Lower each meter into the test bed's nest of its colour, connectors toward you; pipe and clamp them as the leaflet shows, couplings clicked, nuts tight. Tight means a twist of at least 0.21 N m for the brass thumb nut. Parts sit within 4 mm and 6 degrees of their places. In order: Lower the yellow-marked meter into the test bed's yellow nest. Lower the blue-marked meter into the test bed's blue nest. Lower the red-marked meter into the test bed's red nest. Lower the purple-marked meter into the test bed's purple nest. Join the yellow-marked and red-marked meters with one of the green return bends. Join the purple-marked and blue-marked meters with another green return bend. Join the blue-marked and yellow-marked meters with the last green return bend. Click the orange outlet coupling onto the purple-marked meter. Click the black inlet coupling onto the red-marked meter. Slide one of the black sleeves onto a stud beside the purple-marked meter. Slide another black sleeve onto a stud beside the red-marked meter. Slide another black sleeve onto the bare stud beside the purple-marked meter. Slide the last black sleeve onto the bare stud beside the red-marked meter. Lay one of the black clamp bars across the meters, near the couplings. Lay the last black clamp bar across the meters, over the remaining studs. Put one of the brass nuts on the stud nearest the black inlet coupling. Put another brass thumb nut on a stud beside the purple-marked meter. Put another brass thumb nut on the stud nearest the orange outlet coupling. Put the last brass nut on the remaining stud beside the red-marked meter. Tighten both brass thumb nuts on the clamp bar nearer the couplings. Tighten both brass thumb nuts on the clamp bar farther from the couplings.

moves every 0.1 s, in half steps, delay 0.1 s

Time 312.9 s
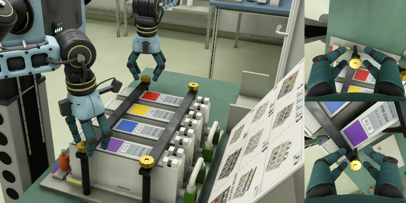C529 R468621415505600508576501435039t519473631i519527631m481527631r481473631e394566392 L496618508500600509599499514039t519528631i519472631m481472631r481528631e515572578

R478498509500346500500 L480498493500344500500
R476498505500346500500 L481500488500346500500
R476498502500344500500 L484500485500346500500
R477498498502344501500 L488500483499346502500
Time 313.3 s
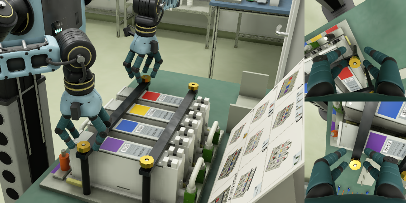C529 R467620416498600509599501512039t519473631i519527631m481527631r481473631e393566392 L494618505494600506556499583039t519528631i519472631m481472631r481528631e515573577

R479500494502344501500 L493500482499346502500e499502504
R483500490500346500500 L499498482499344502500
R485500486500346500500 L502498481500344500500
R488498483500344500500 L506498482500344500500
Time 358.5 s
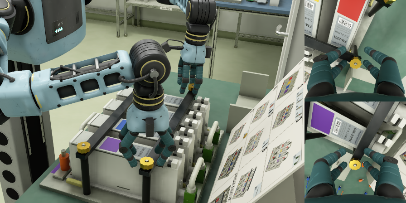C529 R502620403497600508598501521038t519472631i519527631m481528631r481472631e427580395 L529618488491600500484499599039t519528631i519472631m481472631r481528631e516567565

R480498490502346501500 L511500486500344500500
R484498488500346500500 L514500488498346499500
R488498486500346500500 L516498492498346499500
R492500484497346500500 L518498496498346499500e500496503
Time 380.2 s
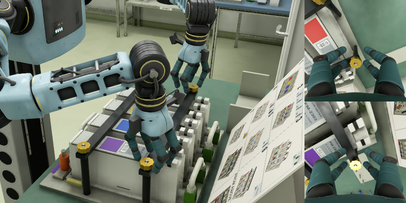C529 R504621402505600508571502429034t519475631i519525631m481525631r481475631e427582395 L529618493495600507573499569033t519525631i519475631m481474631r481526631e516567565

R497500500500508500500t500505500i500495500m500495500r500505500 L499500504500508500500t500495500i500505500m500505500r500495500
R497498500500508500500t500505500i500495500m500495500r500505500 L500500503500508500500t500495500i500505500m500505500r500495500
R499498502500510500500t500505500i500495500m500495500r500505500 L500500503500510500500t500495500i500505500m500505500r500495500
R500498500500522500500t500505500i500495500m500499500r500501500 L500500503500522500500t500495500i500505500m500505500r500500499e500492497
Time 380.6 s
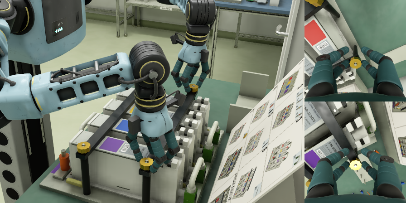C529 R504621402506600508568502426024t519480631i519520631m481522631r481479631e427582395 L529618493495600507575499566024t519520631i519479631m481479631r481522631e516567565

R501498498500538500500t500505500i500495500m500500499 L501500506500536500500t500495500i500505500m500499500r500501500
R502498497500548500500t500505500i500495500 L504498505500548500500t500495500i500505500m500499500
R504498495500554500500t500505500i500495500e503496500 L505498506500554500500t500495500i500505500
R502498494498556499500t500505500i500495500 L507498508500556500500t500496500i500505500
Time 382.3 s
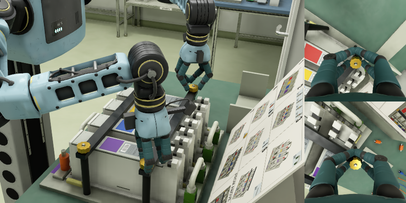C529 R503621401509600504527501404000t519495627i519504627m481519630r481481631e427582395 L531618495499600509597499524000t519505628i519496628m481482631r481520631e516566565

R501496498500530500500 L509498504500568500500
R502496497500534500500 L510498503498572499500
R500496497500526500500 L508498503498554499500
L504500505500532500500
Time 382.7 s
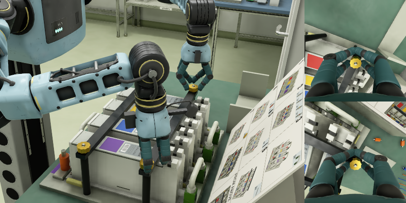C529 R504621401509600503514502401000t519495627i519504627m481519630r481481631e427582395 L532618495501600509600499497000t519505628i519496628m481482631r481520631e516566565

R499496502 L501500508500514500500
hold
hold
L500498510
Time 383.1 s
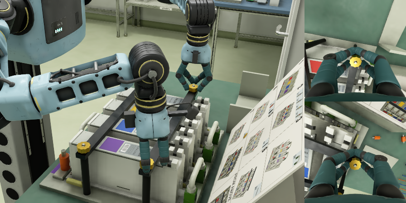C529 R504621401509600503508502400000t519495627i519504627m481519630r481481631e427582395 L533618495502600508599499483000t519505628i519496628m481483631r481519631e516566565

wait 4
L503500510500524500500e501490498
L506498509500544500500
L507498508500544500500
hold
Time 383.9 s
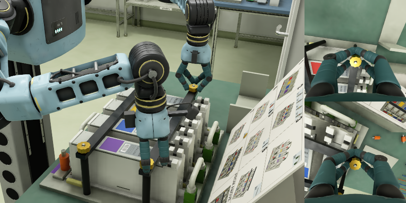C529 R504621401509600503508502400000t519495627i519504627m481519630r481481631e427582395 L533618495503600508597499475000t519505628i519496628m481483631r481520631e516565565

Lm500541470r500458471
L505498516
hold
hold
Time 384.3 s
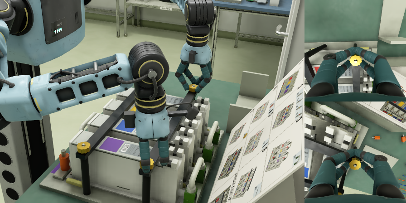C529 R504621401509600503508502400000t519495627i519504627m481518630r481480631e427582395 L533618494504600507593499462000t519505628i519496628m481485630r481518630e516565565

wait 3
Rt500516490i500474480m500463477r500539475 L503498512t500482489i500528479m500536476r500463477
R499494502t500500499i500494495m500481491r500521490 L502496511t500499498i500508494m500518491r500481491
Rt500482503i500517503m500503499r500498499 Lt500518503i500483503m500494500r500503500
R499492502t500477504i500525504m500510501r500491500 L502494511t500523504i500475504m500487501r500511501
R499486504m500512501r500490500 L502488511t500520503i500476504m500485500r500512500
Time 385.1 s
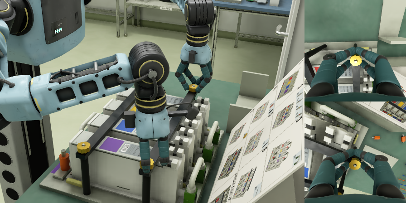C529 R504621400509600503508502400006t519486628i519509627m481520630r481478631e427582395 L533618495504600508593499463005t519513629i519491628m481482631r481520631e516565565

R499480504m500511501r500491500 L501482508m500487500r500511500
R498472503m500505501r500496501 L501472506m500495500r500505500
R497466500m500501500 L499466504r500500501
R499472502m500499500r500501500 L499470504m500502500r500498500
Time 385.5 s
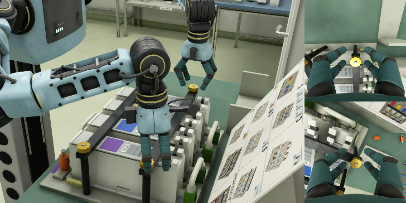C529 R504618401509600502507502400041t519471631i519528631m481531631r481470631e428581395 L534616496504600508593499463041t519528631i519472631m481469631r481531631e516563565

R498482503
hold
hold
hold
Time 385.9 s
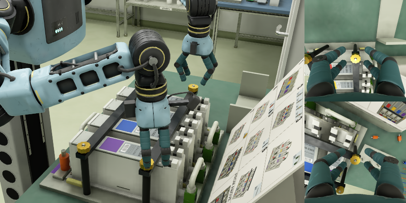C529 R504615401509600502507502400042t519471631i519529631m481530631r481471631e428580395 L534613496504600508593499463041t519529631i519471631m481470631r481529631e516562565

hold
R469482504499500502500t500503499i500496499m500495499r500505499e485506494 L474484521497502500500t500497499i500505499m500505499r500495499
R440466507499500504500t500514496i500480494m500479494r500520494e464494485 L450468540t500486496i500521494m500521494r500480494
R406448509498500506500t500505499i500493499m500492499r500507499e438484479 L423450560493500502500t500495499i500508499m500507499r500493499
R386436510500500507500t500516495i500477492m500477492r500523492 L406438572493500502500t500485496i500523492m500523492r500477492
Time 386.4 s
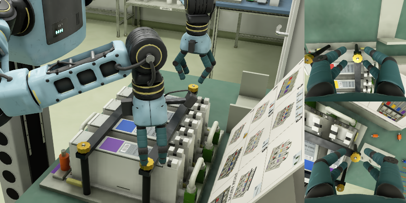C529 R499613401508600502507501400026t519478629i519520629m481520629r481480629e423580393 L530610499504600507593499462025t519521629i519480629m481480629r481520629e516562571

R374432508500500510500t500495502i500508503m500508503r500493503 L399434579492500504500t500505503i500492503m500492503r500508503
R372432507500500510500i500509503m500509503 L399434579494500505500
R384440506500500510500 L408440573494500505500
R401450506500500510500 L422450561495500506500r500507502
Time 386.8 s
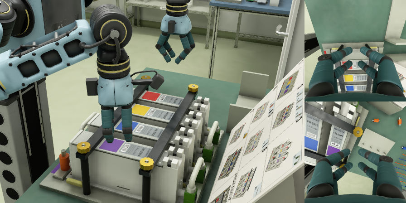C529 R480602402505600501507501400027t519477630i519521630m481521630r481480630e409573390 L515600510503600502593498462026t519523631i519480630m481479630r481521630e514560585

R432466504 L446466542
R462480504 Lm500499500
Rr500499500
hold
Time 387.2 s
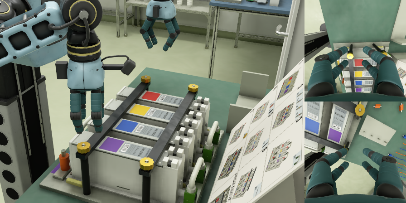C529 R470597402502600501507501400034t519475631i519525631m481525631r481476631e402570390 L507595516502600500593498462033t519524632i519476631m481475631r481525631e513559589

hold
hold
hold
hold
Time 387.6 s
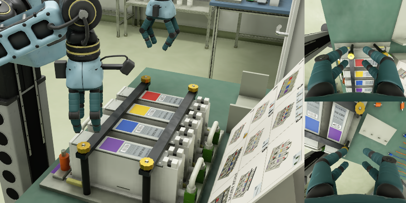C529 R470597402501600501507501400034t519475631i519525631m481525631r481475631e403570390 L507595516501600500593499462033t519524632i519476631m481475631r481525631e513559589

R496498502 L498498503
hold
hold
L496498502
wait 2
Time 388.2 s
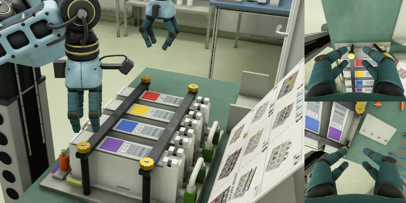C529 R469597402501600501507501400034t519475631i519525631m481525631r481475631e402570390 L507595517501600500593499462033t519524632i519476631m481475631r481525631e513559589

hold
hold
hold
hold
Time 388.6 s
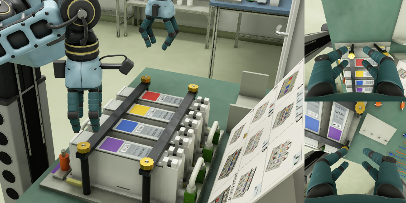C529 R469597402501600501507501400034t519475631i519525631m481525631r481475631e402570390 L507595516501600500593499462033t519524632i519476631m481475631r481525631e513559589

hold
hold
hold
hold
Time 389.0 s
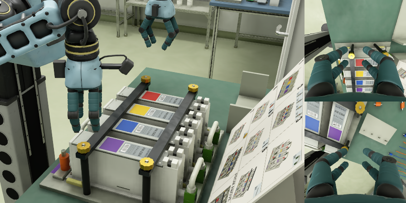C529 R469597402501600501507501400034t519475631i519525631m481525631r481475631e402570390 L507595516501600500593499462033t519524632i519476631m481475631r481525631e513559589

done
